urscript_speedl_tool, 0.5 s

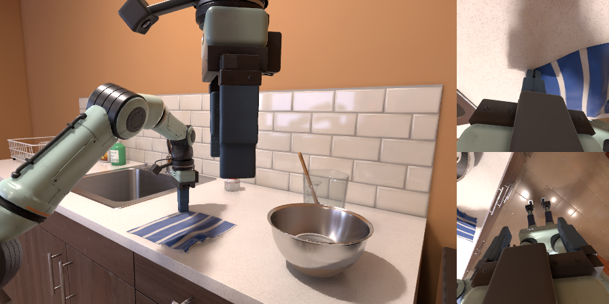R 1 44 277, 0 100 0, 14 0 -99, 94. L -137 303 835, 0 100 0, 42 0 -91, 3. Camera 317, 0 15 99, 100 -1 0

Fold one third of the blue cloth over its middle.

speedl(in_tool([0.000, 0.000, 0.000, 0.00, 0.00, 0.00]), a=5) # right
rq_move(0) # right
speedl(in_tool([0.000, 0.007, 0.000, 0.00, 0.00, 0.00]), a=5) # left
rq_move(255) # left
